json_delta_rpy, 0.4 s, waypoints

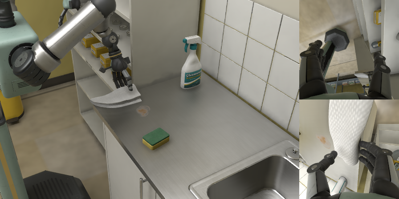R 488 -166 958, 10 -43 -89, -1 90 -44, 59, tips 0 -41 145, 23 34 147, 0 36 147, -23 34 147. L 428 323 1107, -5 -13 -99, 90 -43 1, 126, tips 0 76 145, 23 -74 147, 0 -74 147, -23 -74 147. Camera -122 -1430 1875, 41 71 -58, 86 -50 0

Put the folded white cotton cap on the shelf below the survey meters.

{"right": {"position": {"x": -0.1, "y": 3.8, "z": -1.0}, "grip": 0.35, "thumb": {"thumb_x": 0.0, "thumb_y": 7.6, "thumb_z": 0.0}, "index": {"index_x": 0.0, "index_y": -7.6, "index_z": 0.1}, "middle": {"middle_x": 0.0, "middle_y": -9.0, "middle_z": 0.0}, "ring": {"ring_x": 0.0, "ring_y": -7.7, "ring_z": 0.1}}, "left": {"position": {"x": 0.0, "y": -0.1, "z": 0.0}}}
